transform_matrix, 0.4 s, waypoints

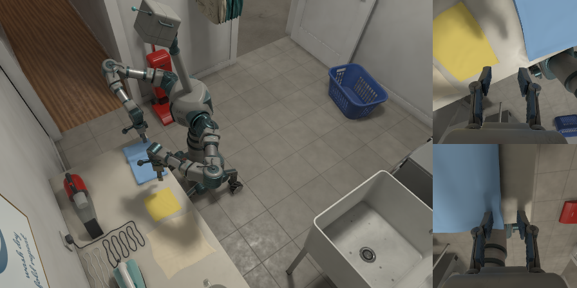R 342 -96 789, -1 0 -100, -4 -100 0, 42. L 377 258 873, 1 0 -100, -52 -86 -1, 47. Base. Camera 596 1156 2310, -32 -51 -80, -85 53 0
right matrix: 0.999 -0.042 -0.013 0.342 -0.042 -0.999 -0.002 -0.096 -0.013 0.002 -1.000 0.789; gripper: 0.042
left matrix: 0.855 -0.518 0.007 0.377 -0.518 -0.855 0.005 0.258 0.003 -0.008 -1.000 0.873; gripper: 0.047
base: 0.000 0.000 0.000

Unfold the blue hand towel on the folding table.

left matrix: 0.998 -0.058 0.005 0.349 -0.058 -0.998 -0.007 0.193 0.005 0.007 -1.000 0.819
